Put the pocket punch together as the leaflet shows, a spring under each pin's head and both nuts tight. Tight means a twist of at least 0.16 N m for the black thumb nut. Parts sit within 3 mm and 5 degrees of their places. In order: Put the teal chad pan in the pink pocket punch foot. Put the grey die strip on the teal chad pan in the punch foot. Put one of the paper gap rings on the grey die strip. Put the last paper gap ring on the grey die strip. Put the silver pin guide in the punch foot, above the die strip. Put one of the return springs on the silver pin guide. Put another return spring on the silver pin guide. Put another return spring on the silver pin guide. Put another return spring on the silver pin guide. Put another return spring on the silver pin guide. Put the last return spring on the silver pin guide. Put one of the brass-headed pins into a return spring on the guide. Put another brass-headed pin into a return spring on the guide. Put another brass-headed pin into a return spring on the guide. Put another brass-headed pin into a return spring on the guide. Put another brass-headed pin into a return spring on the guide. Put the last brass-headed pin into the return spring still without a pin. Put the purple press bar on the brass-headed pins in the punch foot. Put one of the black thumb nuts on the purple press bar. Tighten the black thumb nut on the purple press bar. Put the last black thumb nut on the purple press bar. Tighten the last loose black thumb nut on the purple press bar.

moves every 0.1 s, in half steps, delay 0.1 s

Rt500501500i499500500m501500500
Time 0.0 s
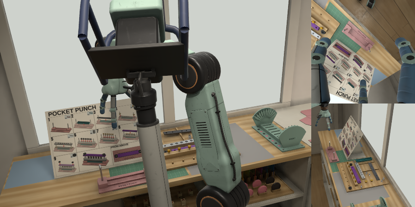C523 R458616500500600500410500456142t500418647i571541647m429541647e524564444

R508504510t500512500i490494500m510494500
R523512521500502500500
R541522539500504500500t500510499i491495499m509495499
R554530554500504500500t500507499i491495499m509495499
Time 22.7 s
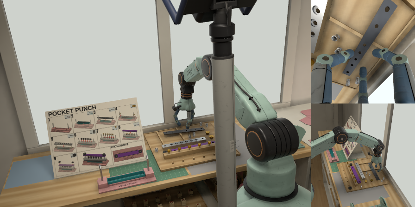C523 R527685608493600498476500597047t500469647i528516647m473516647e555587533

R500508500
R502520501
R502526501
R502528501501500503500
R500526500
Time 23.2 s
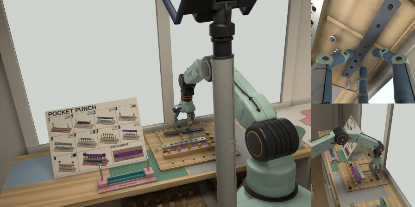C523 R527689608493600498476500597047t500469647i528516647m473516647e554589534

R501520498500500500500
R500512500
hold
hold
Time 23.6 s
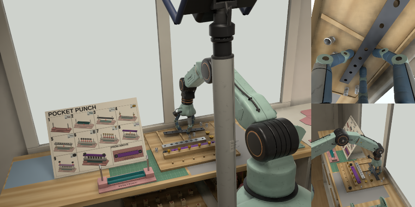C523 R527693608492600498476500597047t500469647i528516647m473515646e554591535

Rt500506500i494497500m505498501
Rt500502500i497499499m501500500
Rt500505498i493496497m506497498
Rt500507497i491495496m509495496
hold
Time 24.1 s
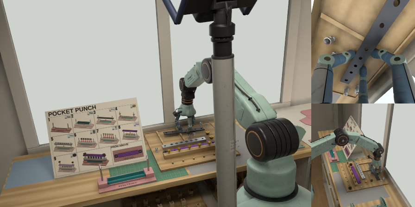C523 R527693608492600498476500597040t500472646i523514646m475515646e554591535

Rt500507498i494495498m506495498
Ri497495499m503495499
Rt500508498
Ri498494499
R498496499
R497478497500494500500m501494499
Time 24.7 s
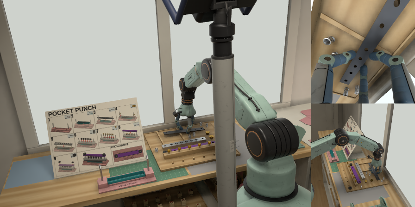C523 R527693608492600498476500597032t500473646i518513645m481513645e554591535

R494458489503482499500
R484450461504462500500t500507498i496496498m504496498
R472452432504444500500
R465460417503436499500t500505499i495498499m506497499
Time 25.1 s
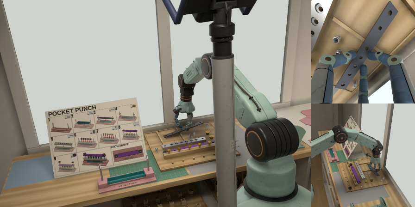C523 R525686604493600499461498592026t500477645i517509644m481511644e554583531

R463472411503434499500t500504499m504498499
R502502505500502500500t500499502i504503503m497502503
R519512544i503502502m497502502
Rt500501500i498499500m502499500
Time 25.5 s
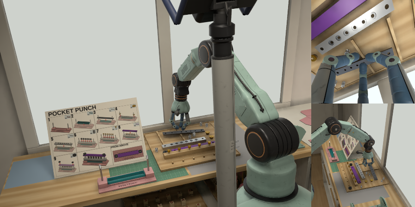C523 R520680593493600500436496577018t500482644i514508644m486508644e551573524

R499498502500502500500t500506498i492496497m507496497
Ri493496497m507496497
Rt500494502i508505503m493504503
R502486501500502500500t500481503i520511504m482510504
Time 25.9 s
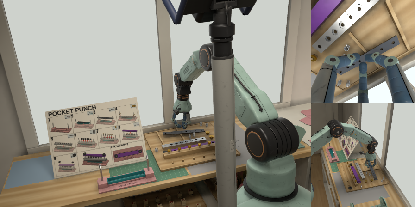C523 R522682596493600499441497581010t500485644i510506643m489506643e552575526

R502468501500506500500t500483502m483510503
R512480513498520499500t500490500
R526508532496538500500
R531530541496544500500m498501500
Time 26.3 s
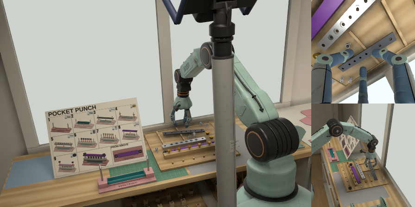C523 R523677597493600499447497585049t500467647i528516647m472516646e553574525

R528536537498542499500
R520534525498534499500
R515526517498528499500
R509516510500518500500
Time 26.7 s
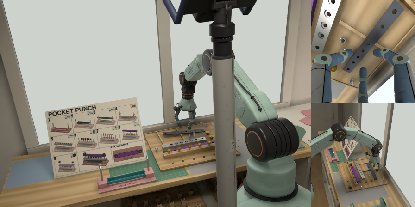C523 R529685604493600498475500597051t500466646i529517647m471517647e555582531

hold
hold
R501500498
R496514498500498500500
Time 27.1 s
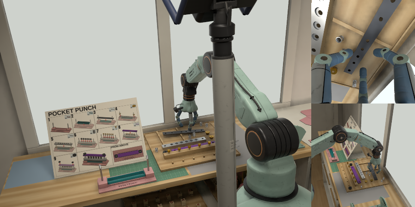C523 R530687606493600499483500599052t500466646i529517647m471517647e556584532

R490532498499496502500
R490536498
R496524500
R500512500
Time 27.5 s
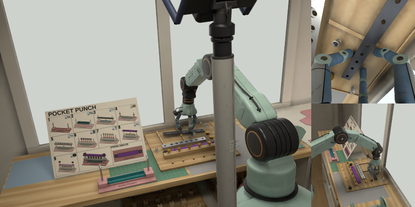C523 R528692605493600498481500598052t500466646i530517647m471517647e555587533

hold
hold
Rt500502500i497499500m501499501
Rt500512500i489494500m509494501
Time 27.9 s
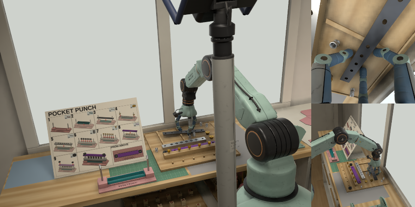C523 R528693605493600499481500598051t500466646i529517647m471517646e555588534

Ri489494500
Rt500504500i495497500m510494500
Rt500497499i500499499m506497499
Rt500504498i497497498m503498498
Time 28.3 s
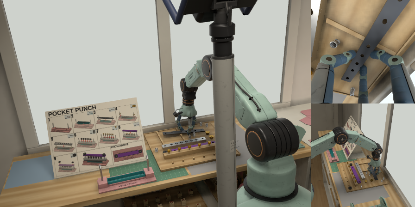C523 R529693605493600499481500598037t500472647i521514648m478514647e555587534

Rt500510498i492494497m504497498
Rt500513497i489492496m506495497
Ri491492496m507494497
Ri494491497m506493497
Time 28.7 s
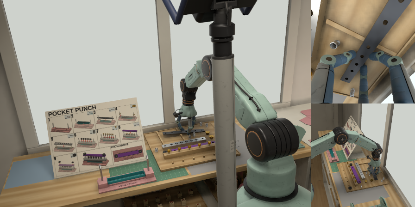C523 R528693605493600499481500598031t500474647i516513646m481513646e555588534

R499486497502494501500i496491497
R497464492502486501500
R485452472502468501500i497491497m502493498
R471456445503448499500
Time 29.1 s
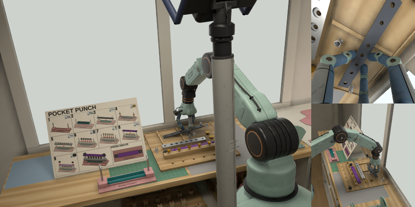C523 R528688604492600499474499596028t500473647i515512645m483513645e555585532

R462462424504436500500t500511496i500492498m501492498
R459468416504432500500t500511496i495497498m502491498
R457478415503432499500i495500498m507497497
R454482416503432499500i495500499m507500499
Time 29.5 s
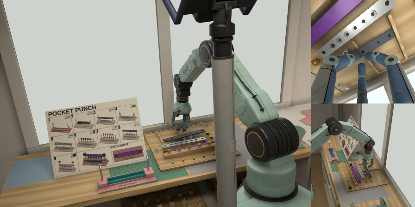C523 R519681587493600499432496573015t500484644i512505643m484505644e551571523

R506502511500510500500t500494503i506504504m497505503
Rt500498502i503502502m498502502
Rt500503500i498499499m503499499
Rt500506498i494497497m507497497
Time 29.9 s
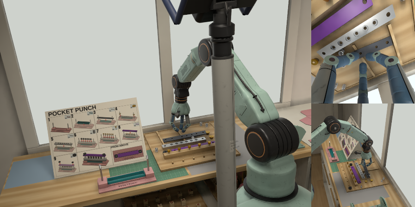C523 R519681587493600499430496571017t500482645i513507645m485508645e551569521

R499500497500500500500m506497498
R500498500t500490502i511506503m490505503
R501484503501504498500t500480503i520512504m481511504
R502470501502512496500
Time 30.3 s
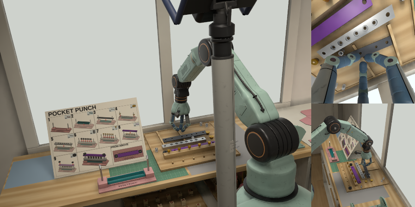C523 R519680586494600499430496571019t500481645i514508644m486508645e551569521

R499486502507530494500
R495510507510548491500
R494528509511556489500
R494532509515556491500
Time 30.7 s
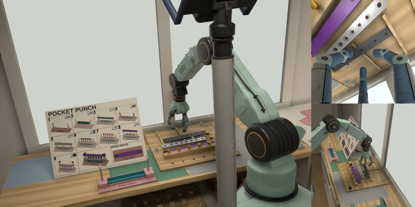C523 R518679588500600505451495587049t500467647i528517647m472516647e549567519

R495534507516554493500
R494530504515550495500
R497518503510532497500
R499506502504512500500
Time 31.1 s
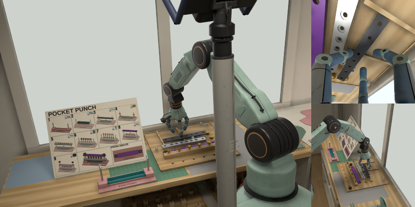C523 R518686589508599514487487598050t500467647i528517647m472517647e545571519

hold
hold
hold
R501506498
R501520498500498500500
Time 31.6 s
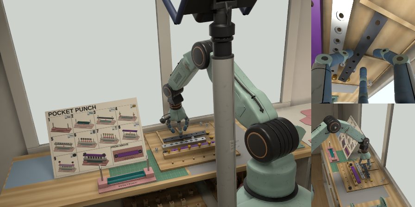C523 R518686589509598515490486598050t500467647i528517647m472517647e544571519

R501526498
R500520500501498503500
R500510500
R502508501500500500500
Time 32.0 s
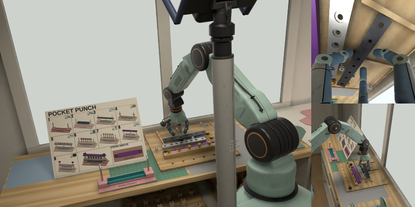C523 R518690589508598515489486598050t500467647i529517647m472517647e544573521

R501508503
R499508502
R500506500
hold
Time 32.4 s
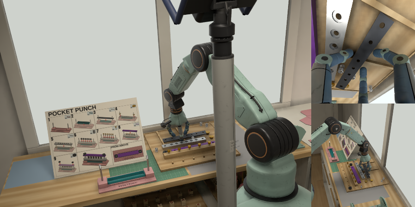C523 R518692589508599515489486598050t500467647i529517647m472517647e544574521

hold
R500502500
Rt500501500i499499500m501499500
Rt500512500i490494500m510494500
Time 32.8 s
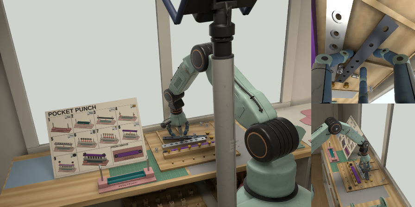C523 R518692589508599515489486598050t500467647i529517647m472517647e544574521

hold
Rt500501499i498499499m502499499
Rt500501497i498497497m502498497
Rt500505497i494494496m505495496
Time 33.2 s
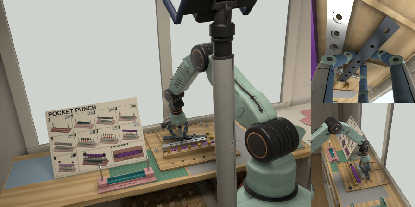C523 R518692589508599515489486598036t500473647i522515647m479513647e544574521

Ri492494496m507495496
Rt500508498m507496498
Rt500509497i495495498m505496499
Rt500510497i496494499m503496500
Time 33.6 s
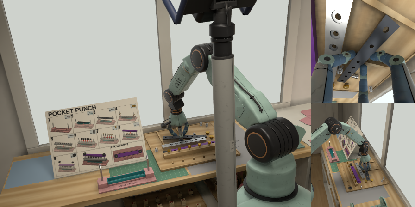C523 R518692589508599515489486598031t500473646i518513644m483511644e544574521

hold
Rt500509497m502496499
Rt500504499i499497499m501498500
Rt500499500i500500499m500500499
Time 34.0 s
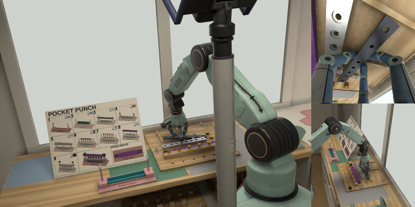C523 R518692589508598515489486598030t500474646i518513645m483511645e544574521

Rt500497500i502501500m498501500
Rt500496500i504502500m496502500
Rt500494500i508503501m491505501
Rt500493500i508503501m489505502
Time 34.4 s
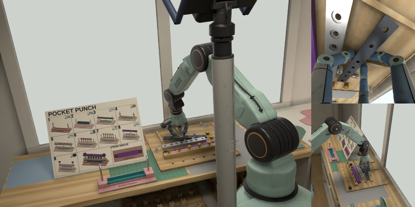C523 R518692589508598515489486598035t500470646i520514645m482513644e544574521

Rt500493500i506502501m492503502
hold
Rt500496501i502500501
R500500500i502500500m499500500
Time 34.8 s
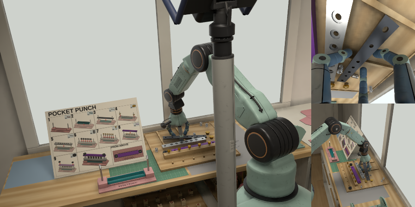C523 R518692589508599515489486598052t500464646i528517646m472517647e544574521

R502496501497500503500
R502492501493500508500
R503492503488502514500t500502500
R505494504482502517500t500504500
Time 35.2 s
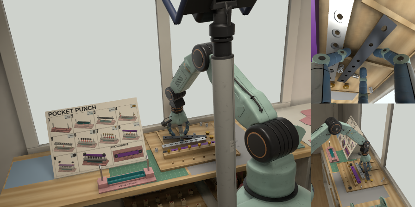C523 R518691589504599511489489599054t500462647i529517646m471517646e545574522

R507496505483500515500
R507496505486500514500
R504498502491500511500t500501500
R502500501496500505500
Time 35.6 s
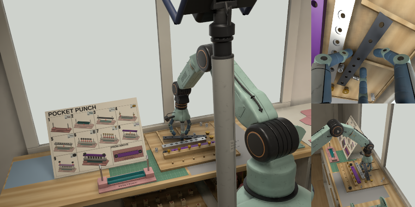C523 R519690590493600500491499600052t500466647i529517646m471517646e549575525

hold
R500500500
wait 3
R502500501
hold
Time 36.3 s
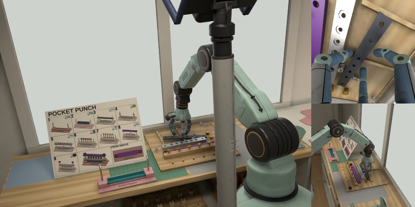C523 R519690590492600499490500600052t500466647i529517646m471517646e550576526

hold
hold
R498504499
R496508498
R496510500
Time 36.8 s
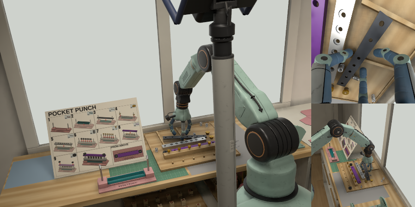C523 R519690590492600499491500600052t500466647i529517646m471517646e550576526

R497512501
R500508500
hold
hold
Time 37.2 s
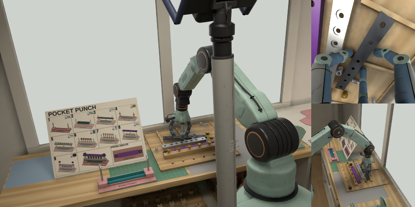C523 R519693590492600499490500600052t500466647i529517646m471517646e550577526

Rt500508500i494497500m506497500
Rt500512500i490494500m510494500
Rt500512500i490494500m510494500
Rt500501499i500499499m501499499
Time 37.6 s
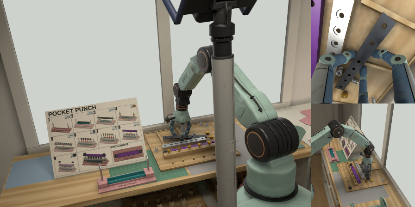C523 R519693590492600499491500600038t500473647i523514647m477514647e550577526

Rt500504497i498497498m502498498
Rt500507496i494494496m505495496
Rt500508496m506494496
Rt500510497i493493497m507494497
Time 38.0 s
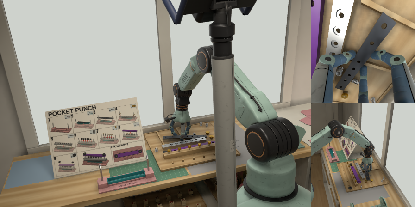C523 R519693590492600499491500600034t500473646i521514645m480513645e550577526

Rt500511497m505494498
Ri496494498
R500500500t500510496m504494498
hold
R500498500i498493498m504493498
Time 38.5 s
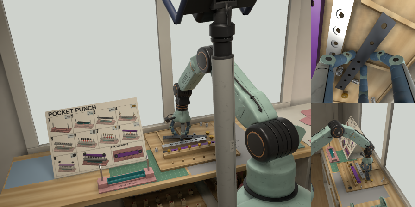C523 R519693590492600499491500600032t500474647i519513645m481513645e550577526

R499494502
R499488502
R499482502
R497476501m502493498
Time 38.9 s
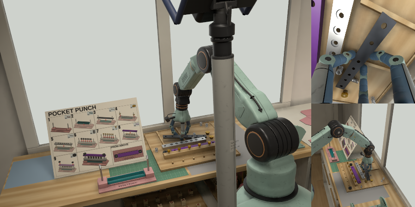C523 R519692590492600499491500600032t500473646i519513645m481512645e550577526

R497474501
R500470500i499493499
R502470501
R502482501
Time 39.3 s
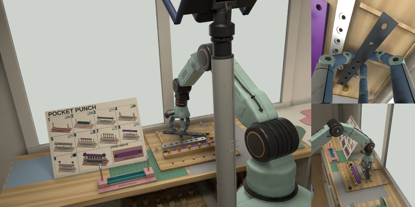C523 R518686590492600499491500600032t500473647i519513645m481512645e550574525

hold
Ri500493498m501492498
hold
Rt500514495i498491498m502491497
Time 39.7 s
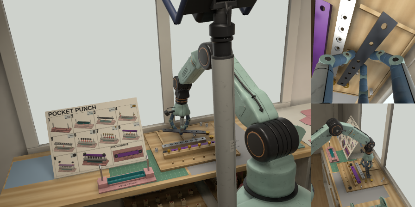C523 R519684591492600499491500600032t500473647i519512645m481512645e551573524

Rt500515495i497491498m504491497
Rt500514495m504490497
Ri498491498
Rm503490497
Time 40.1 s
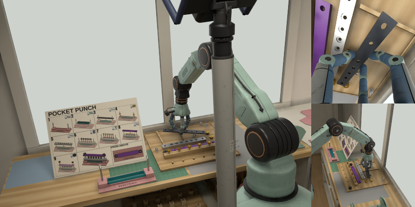C523 R519684591492600499491500600032t500473647i519512645m481511645e551573524

R500498500
hold
R500494500500498500500
R501474498502490501500
R500452494502476501500
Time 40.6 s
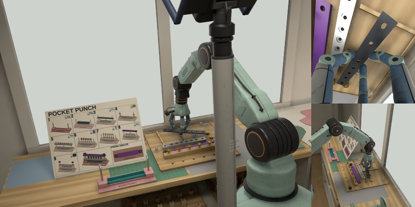C523 R519684591492600499490500599032t500472647i519511645m481511645e551573524

R493434484504454502500
R485426472504438500500
R478430459504432500500
R477442445504432500500
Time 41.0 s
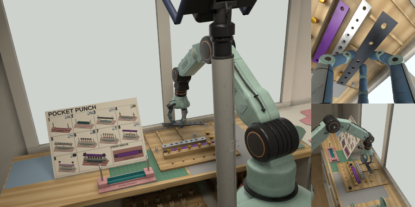C523 R517671587491600500459497591032t500472647i519511645m481511645e552565518

R472454437504432500500
R468464431504432502500
R465474427504434502500
R464480425506432500500
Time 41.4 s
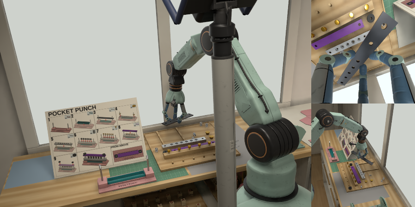C523 R511660574491600499419493558031t500472647i519511645m481511645e551555507

R464486425506432500500
R462488424504432502500
R462488424504432502500
R460486428506432500500
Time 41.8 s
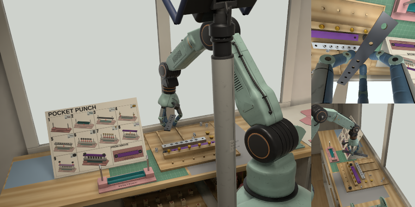C523 R502657557491600499401491509031t500472647i519511645m481511645e550548497

R459486425506432500500
R459486427504434502500t500515494i499491498
R456486428504432502500
R454490432506432500500
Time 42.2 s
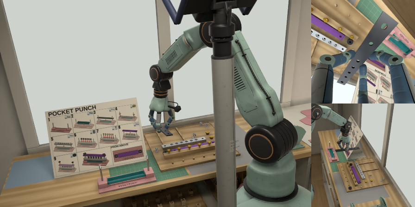C523 R493654541491600499410491458031t500472647i519511645m481511645e548544488

R452490433506432502500
R448490431506432502500
R446490432506432502500
R443494433506432502500
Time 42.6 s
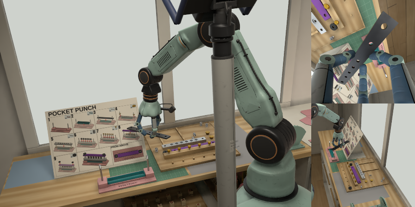C523 R482652526491600499442494418031t500472647i519511645m481511645e546543482

R445504434506432502500
R450516438506434502500
R461532452506438502500
R474546468506444502500
